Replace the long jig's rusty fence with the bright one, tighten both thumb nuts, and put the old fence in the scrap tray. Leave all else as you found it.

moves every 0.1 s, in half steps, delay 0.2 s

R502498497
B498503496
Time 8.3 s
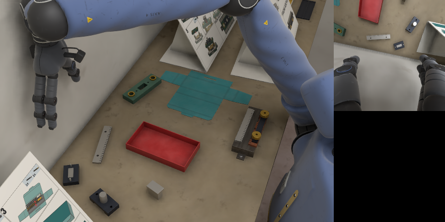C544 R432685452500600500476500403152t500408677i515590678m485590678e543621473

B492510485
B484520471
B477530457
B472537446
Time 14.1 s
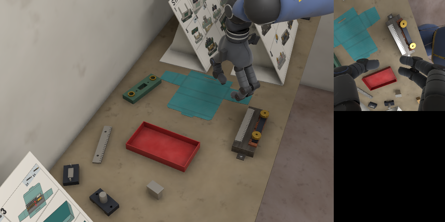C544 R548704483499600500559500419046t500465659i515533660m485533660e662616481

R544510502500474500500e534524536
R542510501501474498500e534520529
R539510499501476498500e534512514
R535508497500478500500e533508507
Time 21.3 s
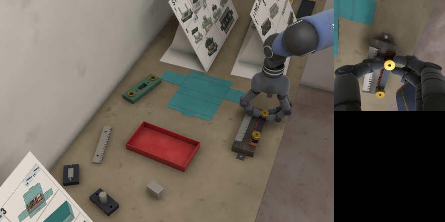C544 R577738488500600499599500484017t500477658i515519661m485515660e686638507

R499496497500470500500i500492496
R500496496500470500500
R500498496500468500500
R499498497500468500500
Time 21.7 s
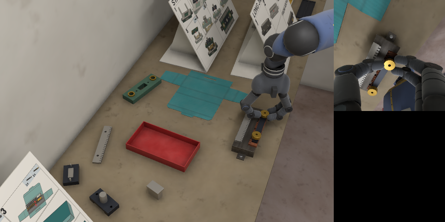C544 R577738488500600499600500507018t500477659i515521662m485515660e686637506

R500498496500468500500
R500498496500468500500i500490495
R502496497500468500500
R502496497500468500500
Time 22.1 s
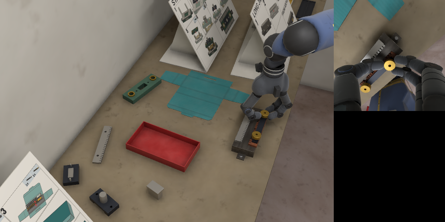C544 R576738489500600499595500530019t500476659i515520662m485516660e685637506

R502498497500468500500
R502498497500468500500i500500501m500494498
R502498497500474500500
R502498497500506500500i500500501m500493497
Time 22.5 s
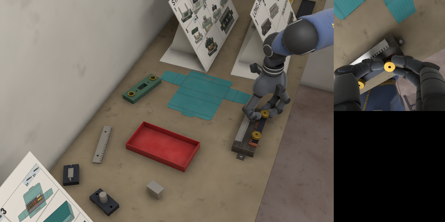C544 R576738489500600499586500551018t500475660i515513658m485519661e686637506

hold
Ri500499499
R500498496
hold
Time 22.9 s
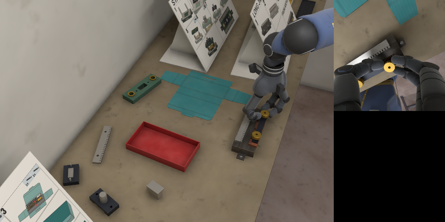C544 R576737490500600499585501553018t500475660i515513659m485519661e686638507

R499498497500500500500t500505497m500495498
Rt500501499m500498499
Rt500499500i500501500m500501500
Rt500497500i500503500m500502500
Rt500496500i500505500m500503500
Rt500496500m500503500
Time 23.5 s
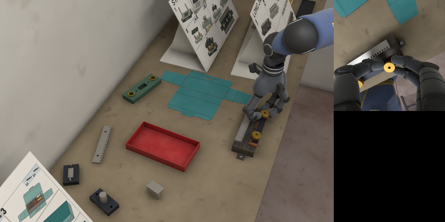C544 R576738490500600499585501553018t500475660i515513658m485520661e686638507

Rt500499500m500503500
Rt500501500i500505501
Rt500503499m500500499
Rt500503499i500504501
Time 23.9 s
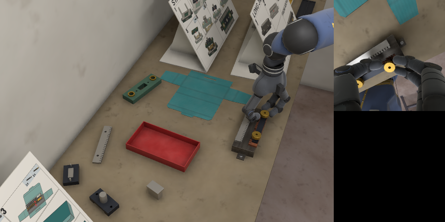C544 R576738490500600499585501553026t500472660i515517658m485523661e685638507

Rm500499499
Rt500502500
Ri500501501
hold
R501496498500506500500
R502496497500528500500
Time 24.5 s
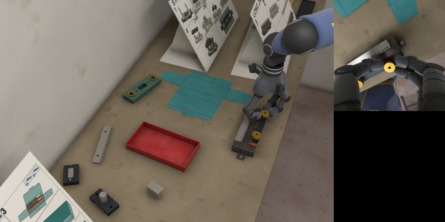C544 R576738490500600499585501553024t500475659i515522660m485523660e685638507

R502498494500550500500
R502498494500560500500
R500498496501560498500
R500498496501560498500
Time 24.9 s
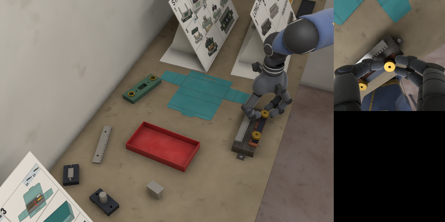C544 R576737489499600499594501535024t500476659i515522660m485523660e686639508

R499498494500560500500
R500498496500560500500
R502498497500560500500
R500498496500554500500
